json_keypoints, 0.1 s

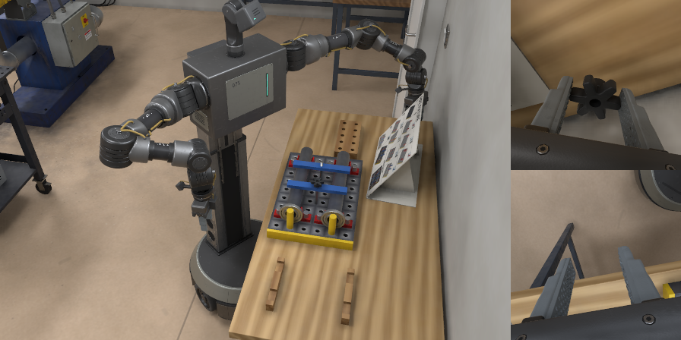R 377 -383 1017, 0 0 -100, -63 77 0, 46. L 356 763 925, 21 1 -98, -1 100 1, 47. Base. Camera 1458 -952 2238, -62 45 -64, 61 79 -3
{"right": {"points": [376.6, -383.0, 1136.8, 397.7, -408.4, 1016.8, 356.2, -357.7, 1016.7]}, "left": {"points": [331.1, 761.9, 1042.4, 356.0, 796.4, 925.3, 356.9, 729.5, 925.0]}, "base": [0.0, 0.0, 0.000]}

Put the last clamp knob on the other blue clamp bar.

{"right": {"points": [376.3, -383.6, 1136.7, 397.5, -408.8, 1016.8, 356.0, -358.2, 1016.7]}, "left": {"points": [292.6, 723.7, 1068.6, 320.8, 749.5, 951.3, 315.6, 692.5, 951.5]}}
